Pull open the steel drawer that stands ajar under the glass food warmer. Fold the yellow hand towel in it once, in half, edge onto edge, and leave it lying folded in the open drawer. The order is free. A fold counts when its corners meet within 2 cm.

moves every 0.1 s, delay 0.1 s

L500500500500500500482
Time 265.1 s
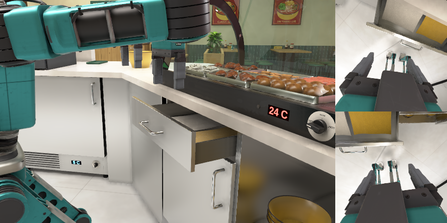C515 R499535449500600500557500418094e505491376 L463530527500600500557500418094e392486540

L502503495500496500500
L506507488500489500460
L510511481500481500460
L513514475500475499460
L515517471500471499460
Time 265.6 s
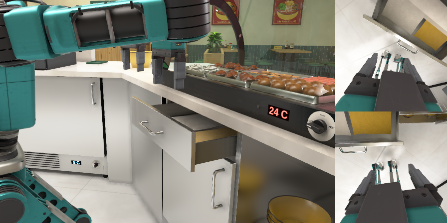C515 R499535449500600500557500418094e505491376 L467534519501600500577500436065e396487538

L516517469500470499462
L516517469500470499500
L516517470499470499500
L516519470499470499500
L515520471500470499500
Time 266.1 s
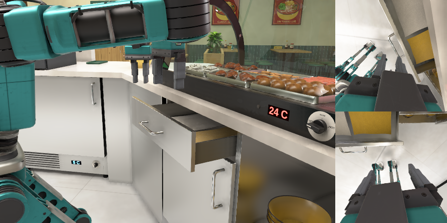C515 R498535449500600500557500418094e505491376 L476544502502600500599498488027e408490532

L513522474500470499500
L511525478500471499500e515507489
L509526484500474499500e512508491
L506525490500478499500e508509494
L503523494499485499500
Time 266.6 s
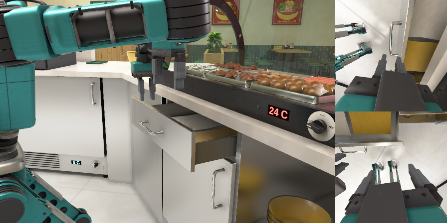C515 R499535449500600500557500418094e505491376 L481558491502600502593497538027e416495526

L501522497500493499500
L501516499
L500507499500500500500
L500501500
hold
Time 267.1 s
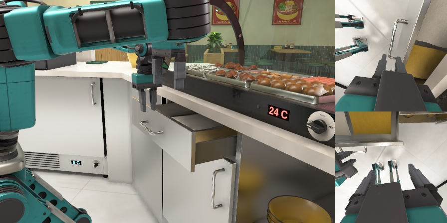C515 R499535449500600500557500418094e505491376 L481564490503600502590497544027e417498526

hold
L500508500
L500522500
L500531500
L500533500
L500529500
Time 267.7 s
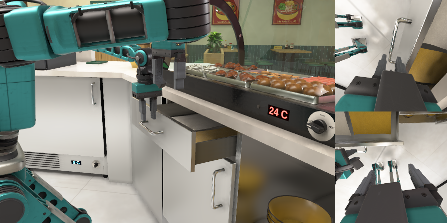C515 R499535449500600500557500418094e505491376 L481576490503600502590497544027e418504525

L500525500
L500520500
L500515500499500499472
L500509500
L500505501500500500500
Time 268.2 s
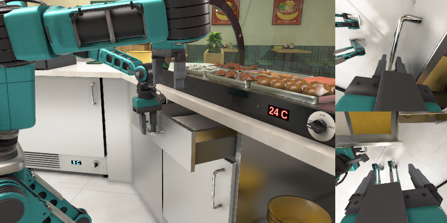C515 R498535449500600500557500418094e505491376 L482586490504600501590496544027e418510524

hold
hold
L500500500
hold
hold
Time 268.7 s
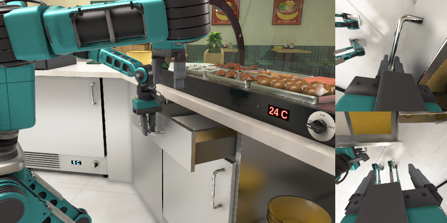C515 R499535449500600500557500418094e505491376 L482587490503600501590496544012e418510524

hold
L492500496
L484500492
L475500487
L468500484
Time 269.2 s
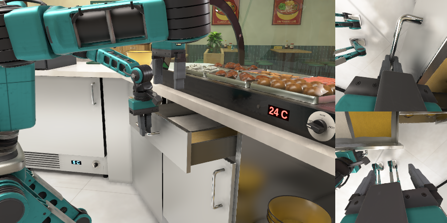C515 R499535449500600500557500418094e505491376 L476587488504600501590496544012e415510526

L460500480
L455500477
L453500476
L452500476
L452500476e493499505
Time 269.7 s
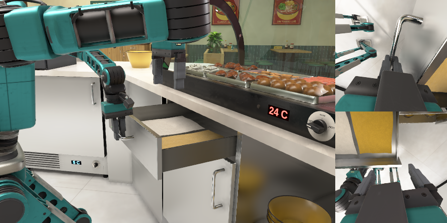C515 R499535449500600500557500418094e505491376 L452587476504600501590495544012e408510532

L454500477
L457500479
L460500480
L465500482
L469500485
